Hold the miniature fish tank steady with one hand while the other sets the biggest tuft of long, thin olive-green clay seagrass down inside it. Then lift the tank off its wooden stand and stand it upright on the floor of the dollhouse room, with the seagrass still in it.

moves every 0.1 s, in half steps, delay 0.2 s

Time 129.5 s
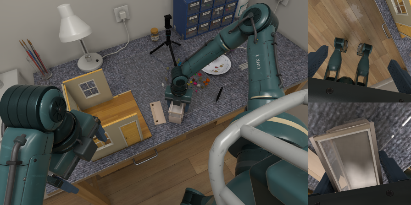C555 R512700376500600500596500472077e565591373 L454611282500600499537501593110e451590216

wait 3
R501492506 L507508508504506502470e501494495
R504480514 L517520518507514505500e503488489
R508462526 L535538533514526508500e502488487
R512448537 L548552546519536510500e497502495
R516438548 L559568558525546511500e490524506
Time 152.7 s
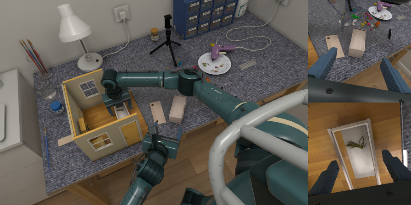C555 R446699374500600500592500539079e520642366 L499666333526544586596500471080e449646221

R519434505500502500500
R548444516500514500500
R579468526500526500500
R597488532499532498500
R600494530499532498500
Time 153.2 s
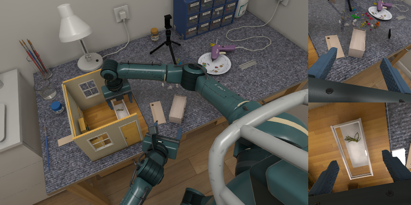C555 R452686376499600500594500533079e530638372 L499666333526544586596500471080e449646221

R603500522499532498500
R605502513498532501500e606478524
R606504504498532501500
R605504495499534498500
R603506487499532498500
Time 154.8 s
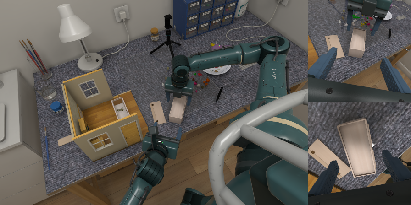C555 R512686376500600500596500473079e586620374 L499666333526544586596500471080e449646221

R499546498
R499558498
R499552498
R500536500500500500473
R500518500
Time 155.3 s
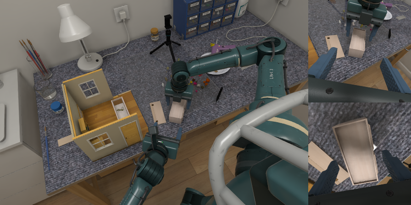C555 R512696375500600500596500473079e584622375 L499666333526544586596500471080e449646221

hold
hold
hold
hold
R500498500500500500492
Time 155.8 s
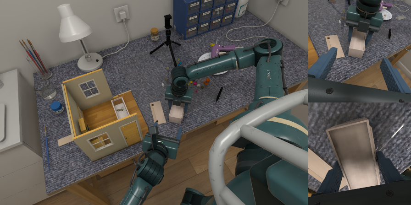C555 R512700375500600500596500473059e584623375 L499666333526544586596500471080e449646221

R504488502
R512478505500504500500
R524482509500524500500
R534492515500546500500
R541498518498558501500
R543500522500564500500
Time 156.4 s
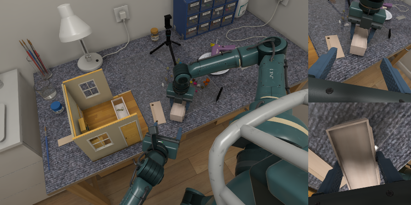C555 R515697377500600500593500462058e588619374 L499666333526544586596500471080e449646221

R542500524500564500500
R537500527500562500500
R530502536500564500500
R519504540500560500500e505504497
R507508544500548500500
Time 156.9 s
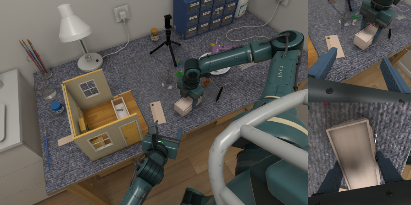C555 R526696383500600500558500418058e594612370 L499666333526544586596500471080e449646221

R500510539500530500500
R498514524500514500500
R500514512
hold
R500502500500500500521
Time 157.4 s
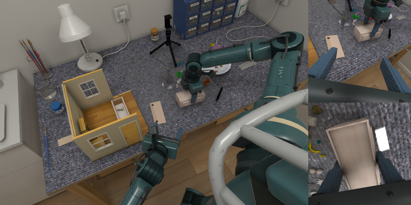C555 R527699392500600500530500405058e593614371 L499666333526544586596500471080e449646221

hold
hold
hold
hold
hold
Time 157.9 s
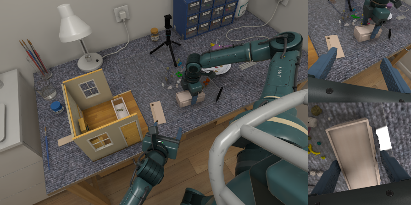C555 R527700392500600500530500405079e593614371 L499666333526544586596500471080e449646221

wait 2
R500488500
R500470500
R502444499
R506424494
R512412481
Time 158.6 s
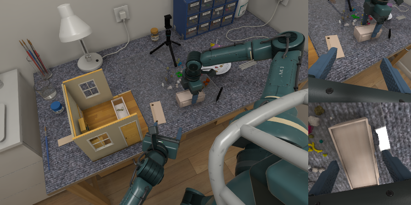C555 R527694392500600500530500405079e595613370 L499666333526544586596500471080e449646221

R521410469
R526416462
R527428459
R520448467
R513468479
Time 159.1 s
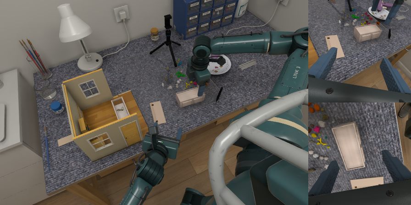C555 R532672384500600501530501405079e604605363 L499666333526544586596500471080e449646221

R506486490
hold
R500500500
hold
hold
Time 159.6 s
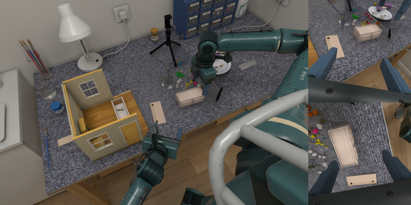C555 R534667381500600500530500404079e606603361 L499666333526544586596500471080e449646221

hold
hold
hold
hold
hold
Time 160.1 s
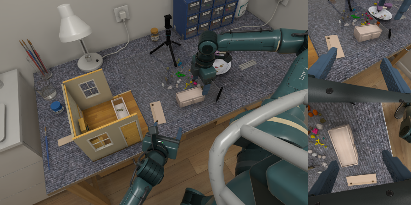C555 R534667381500600500530500404079e606603361 L499666333526544586596500471080e449646221

done
